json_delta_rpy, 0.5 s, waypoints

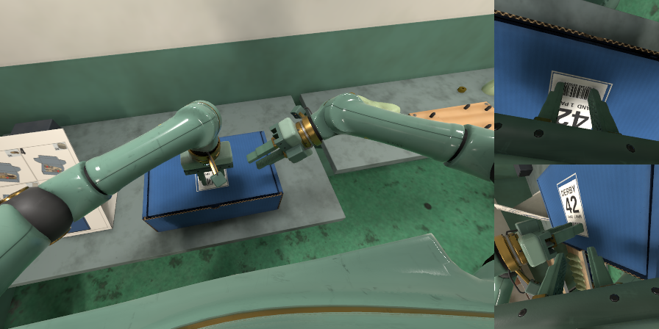R 387 -97 197, 0 83 -56, 0 -56 -83, 32. L 399 16 127, 0 0 -100, 1 100 0, 36. Base. Head -12 57. Camera 96 -14 650, 53 -11 -84, -20 -98 0

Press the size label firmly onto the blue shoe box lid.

{"right": {"position": {"x": 0.5, "y": 0.1, "z": 0.1}}, "left": {"position": {"x": 29.3, "y": 0.7, "z": 8.5}, "rotation": {"roll": 0.0, "pitch": 0.1, "yaw": 0.0}}, "head": {"pan": -0.1, "tilt": -0.1}}
